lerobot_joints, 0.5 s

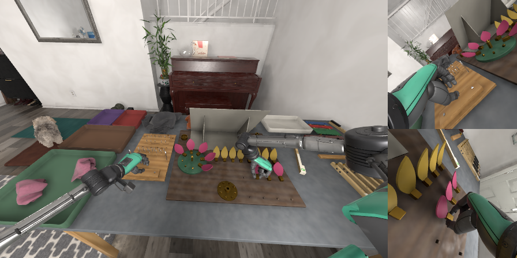R joints 78 63 -107 89 69 -97 137, 367 -445 34, -24 9 -97, -34 -94 0, 3, tips 15 33 124, 16 59 125, 6 44 66, -10 40 59, -21 40 53. L joints 44 46 -67 98 30 -21 29, 545 74 80, 33 -25 -91, -72 55 -42, 15, tips 15 -31 125, 21 -62 126, 4 -62 126, -12 -62 122, -28 -65 109. Torso joints 322. Base. Camera 109 -27 593, 76 -25 -60, -30 -95 2
{"right_j1.pos": 78.2, "right_j2.pos": 63.1, "right_j3.pos": -107.1, "right_j4.pos": 88.9, "right_j5.pos": 68.9, "right_j6.pos": -97.0, "right_j7.pos": 136.8, "right_grip.pos": 3, "right_thumb_x.pos": 15.5, "right_thumb_y.pos": 33.1, "right_thumb_z.pos": 124.0, "right_index_x.pos": 15.7, "right_index_y.pos": 58.6, "right_index_z.pos": 125.3, "right_middle_x.pos": 6.4, "right_middle_y.pos": 43.7, "right_middle_z.pos": 65.9, "right_ring_x.pos": -9.5, "right_ring_y.pos": 40.3, "right_ring_z.pos": 58.5, "right_little_x.pos": -21.2, "right_little_y.pos": 40.4, "right_little_z.pos": 52.9, "left_j1.pos": 44.1, "left_j2.pos": 46.4, "left_j3.pos": -66.8, "left_j4.pos": 98.0, "left_j5.pos": 30.0, "left_j6.pos": -20.9, "left_j7.pos": 29.3, "left_grip.pos": 16, "left_thumb_x.pos": 15.2, "left_thumb_y.pos": -31.5, "left_thumb_z.pos": 124.6, "left_index_x.pos": 21.0, "left_index_y.pos": -62.0, "left_index_z.pos": 125.7, "left_middle_x.pos": 4.1, "left_middle_y.pos": -61.9, "left_middle_z.pos": 125.5, "left_ring_x.pos": -12.5, "left_ring_y.pos": -62.2, "left_ring_z.pos": 121.7, "left_little_x.pos": -27.6, "left_little_y.pos": -64.5, "left_little_z.pos": 109.1, "t1.pos": 321.8, "forward.pos": 0.0, "left.pos": 0.0, "turn_left.pos": 0.0}

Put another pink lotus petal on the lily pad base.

{"right_j1.pos": 85.3, "right_j2.pos": 65.8, "right_j3.pos": -102.6, "right_j4.pos": 98.6, "right_j5.pos": 68.0, "right_j6.pos": -107.6, "right_j7.pos": 131.9, "right_grip.pos": 0, "right_thumb_x.pos": 16.4, "right_thumb_y.pos": 44.0, "right_thumb_z.pos": 120.0, "right_index_x.pos": 17.7, "right_index_y.pos": 46.5, "right_index_z.pos": 121.3, "right_middle_x.pos": 6.4, "right_middle_y.pos": 44.7, "right_middle_z.pos": 63.2, "right_ring_x.pos": -10.5, "right_ring_y.pos": 41.8, "right_ring_z.pos": 56.7, "right_little_x.pos": -21.2, "right_little_y.pos": 41.4, "right_little_z.pos": 50.9, "left_j1.pos": 44.2, "left_j2.pos": 46.4, "left_j3.pos": -66.9, "left_j4.pos": 97.9, "left_j5.pos": 30.1, "left_j6.pos": -20.8, "left_j7.pos": 29.2, "left_grip.pos": 16, "left_thumb_x.pos": 15.2, "left_thumb_y.pos": -31.6, "left_thumb_z.pos": 124.6, "left_index_x.pos": 21.0, "left_index_y.pos": -61.6, "left_index_z.pos": 125.7, "left_middle_x.pos": 4.1, "left_middle_y.pos": -62.2, "left_middle_z.pos": 125.5, "left_ring_x.pos": -12.5, "left_ring_y.pos": -62.2, "left_ring_z.pos": 121.8, "left_little_x.pos": -27.6, "left_little_y.pos": -64.5, "left_little_z.pos": 109.1, "t1.pos": 321.9, "forward.pos": 0.0, "left.pos": 0.0, "turn_left.pos": 0.0}
